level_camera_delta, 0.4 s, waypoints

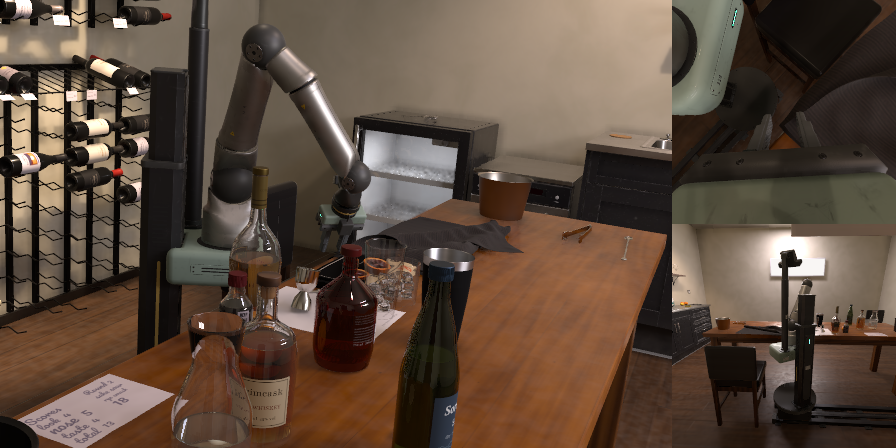R 33 546 2004, -17 88 44, 93 0 37, 35. Base. Camera 1331, 2 24 97, 100 -8 0

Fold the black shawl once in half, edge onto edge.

R509445493499502500500 B500500500
